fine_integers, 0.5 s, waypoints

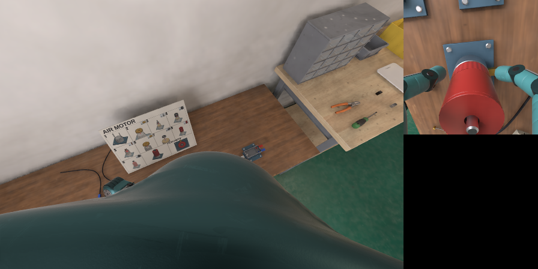R 75 346 68, 0 1 -100, 100 -5 0, 72, tips 0 -44 152, 38 22 152, -38 22 152. Base. Camera 91 9 957, 44 6 -90, 14 -99 0
7506,34567,6768,-22705,-21669,-91,7155,0,-4429,15204,3801,2195,15214,-3814,2202,15211,0,0,0

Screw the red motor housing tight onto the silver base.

7500,34673,6743,-13279,-28468,-66,7221,0,-4471,15183,3850,2177,15219,-3863,2184,15216,3,-3,1
